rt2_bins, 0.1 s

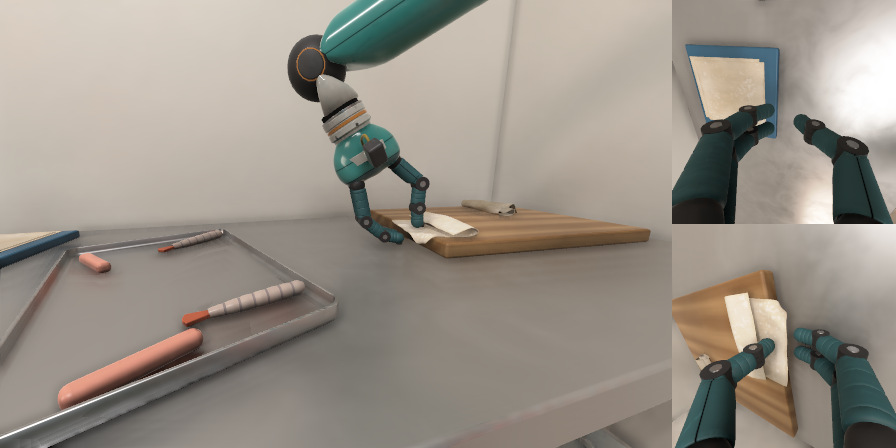R 508 -237 876, -11 -51 -85, 17 83 -52, 21, tips 0 -19 145, 12 19 146, -12 19 147. L 507 311 935, 21 0 -98, -98 1 -21, 21, tips 0 20 145, 12 -19 147, -12 -18 147. Base. Head -18 12. Camera 184 -29 957, 93 -30 -21, -31 -95 0

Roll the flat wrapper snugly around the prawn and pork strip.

0 128 127 128 128 128 128 213 128 128 128 128 128 128 128 128 128 128 128 128 128 128 128 213 128 128 128 128 128 128 128 128 128 128 128 128 128 128
